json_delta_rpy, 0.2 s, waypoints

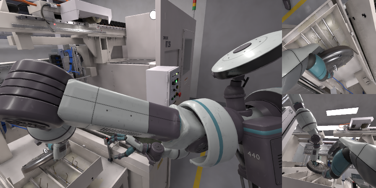R 339 517 169, 11 94 -32, 38 25 89, 68, tips 22 14 154, 30 102 155, 6 102 154. L 434 874 184, 69 67 -28, 19 21 96, 42, tips 22 -34 153, 30 -102 155, 6 -92 156. Camera -306 493 726, 92 -22 -34, -25 -97 -4

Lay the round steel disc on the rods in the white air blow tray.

{"right": {"position": {"x": -0.3, "y": -1.0, "z": 0.6}, "rotation": {"roll": 0.0, "pitch": 0.1, "yaw": -0.1}, "grip": 0.58, "thumb": {"thumb_x": 0.0, "thumb_y": -0.1, "thumb_z": 0.0}, "index": {"index_x": 0.0, "index_y": -0.2, "index_z": 0.0}, "middle": {"middle_x": -0.1, "middle_y": 0.1, "middle_z": -0.3}}, "left": {"position": {"x": -10.1, "y": -11.2, "z": 12.6}, "rotation": {"roll": -0.6, "pitch": 1.0, "yaw": 0.0}, "grip": 0.44, "thumb": {"thumb_x": 0.0, "thumb_y": 9.0, "thumb_z": 0.0}, "index": {"index_x": -1.0, "index_y": -5.0, "index_z": 0.0}, "middle": {"middle_x": 0.1, "middle_y": 1.9, "middle_z": -1.7}}}
